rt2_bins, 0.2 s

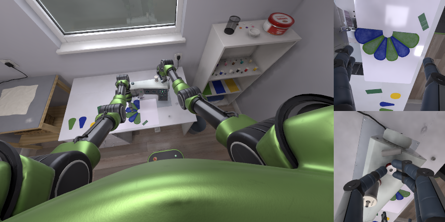R 760 -67 1011, 0 0 -100, -89 -46 0, 8, tips 0 -12 144, 12 12 146, -12 12 146. L 600 221 944, 0 0 -100, -100 0 0, 126, tips 0 75 145, 12 -74 147, -12 -74 147. Camera 97 -8 1799, 41 -6 -91, -15 -99 0

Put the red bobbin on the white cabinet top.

0 128 128 130 128 128 128 255 128 128 128 128 128 128 128 128 128 128 128 128 128 128 128 0 128 128 128 128 128 128 128 128 128
